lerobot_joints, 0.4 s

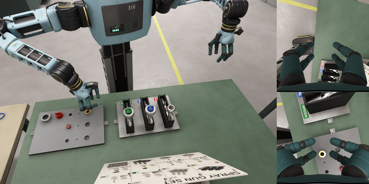R joints 93 95 -117 138 -99 52 -111, 336 -242 90, 18 36 -91, 89 -46 0, 30, tips 19 -23 109, 19 23 109, -19 24 109, -19 -24 109. L joints 61 96 -54 121 -86 90 21, 380 400 216, 9 -1 -100, 99 -9 9, 49, tips 19 33 131, 19 -33 131, -19 -33 131, -19 33 131. Torso joints 769. Base. Camera 830 -237 715, -59 26 -77, 40 92 1
{"right_j1.pos": 93.4, "right_j2.pos": 95.3, "right_j3.pos": -116.9, "right_j4.pos": 138.4, "right_j5.pos": -99.2, "right_j6.pos": 52.1, "right_j7.pos": -111.3, "right_grip.pos": 27, "right_thumb_x.pos": 18.6, "right_thumb_y.pos": -23.3, "right_thumb_z.pos": 109.4, "right_index_x.pos": 18.6, "right_index_y.pos": 22.8, "right_index_z.pos": 109.1, "right_middle_x.pos": -18.6, "right_middle_y.pos": 23.6, "right_middle_z.pos": 109.3, "right_ring_x.pos": -18.6, "right_ring_y.pos": -23.6, "right_ring_z.pos": 109.3, "left_j1.pos": 60.7, "left_j2.pos": 95.5, "left_j3.pos": -53.8, "left_j4.pos": 120.6, "left_j5.pos": -85.6, "left_j6.pos": 89.7, "left_j7.pos": 20.9, "left_grip.pos": 44, "left_thumb_x.pos": 18.5, "left_thumb_y.pos": 32.8, "left_thumb_z.pos": 130.8, "left_index_x.pos": 18.6, "left_index_y.pos": -32.7, "left_index_z.pos": 130.9, "left_middle_x.pos": -18.6, "left_middle_y.pos": -32.6, "left_middle_z.pos": 130.8, "left_ring_x.pos": -18.6, "left_ring_y.pos": 32.7, "left_ring_z.pos": 131.2, "t1.pos": 769.1, "forward.pos": 0.0, "left.pos": 0.0, "turn_left.pos": 0.0}

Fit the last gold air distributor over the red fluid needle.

{"right_j1.pos": 86.6, "right_j2.pos": 97.7, "right_j3.pos": -121.8, "right_j4.pos": 133.6, "right_j5.pos": -103.1, "right_j6.pos": 43.4, "right_j7.pos": -118.8, "right_grip.pos": 27, "right_thumb_x.pos": 18.6, "right_thumb_y.pos": -23.3, "right_thumb_z.pos": 109.3, "right_index_x.pos": 18.6, "right_index_y.pos": 22.8, "right_index_z.pos": 109.0, "right_middle_x.pos": -18.6, "right_middle_y.pos": 23.5, "right_middle_z.pos": 109.3, "right_ring_x.pos": -18.6, "right_ring_y.pos": -23.5, "right_ring_z.pos": 109.4, "left_j1.pos": 60.7, "left_j2.pos": 95.4, "left_j3.pos": -53.8, "left_j4.pos": 120.6, "left_j5.pos": -85.8, "left_j6.pos": 89.7, "left_j7.pos": 20.9, "left_grip.pos": 44, "left_thumb_x.pos": 18.5, "left_thumb_y.pos": 33.4, "left_thumb_z.pos": 130.9, "left_index_x.pos": 18.6, "left_index_y.pos": -33.7, "left_index_z.pos": 131.0, "left_middle_x.pos": -18.6, "left_middle_y.pos": -33.4, "left_middle_z.pos": 130.8, "left_ring_x.pos": -18.6, "left_ring_y.pos": 32.8, "left_ring_z.pos": 131.2, "t1.pos": 769.2, "forward.pos": 0.0, "left.pos": 0.0, "turn_left.pos": 0.0}
